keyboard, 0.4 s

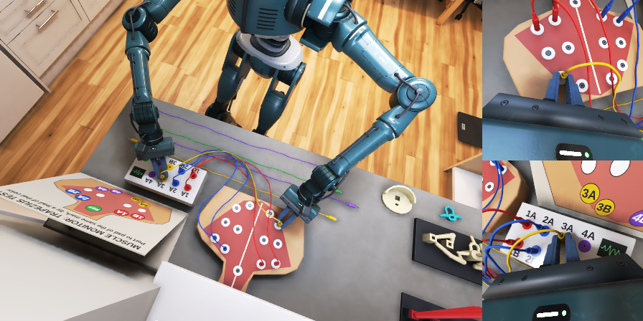R -213 778 278, 14 77 -63, -98 -1 -22, 12. L 181 785 127, -45 76 -46, -71 0 70, 14. Base. Camera 1632, 6 92 40, 100 -6 0

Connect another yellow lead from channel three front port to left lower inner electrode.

R> a2 r4 w5 z14 L> d2 r6 w3 l1 z12
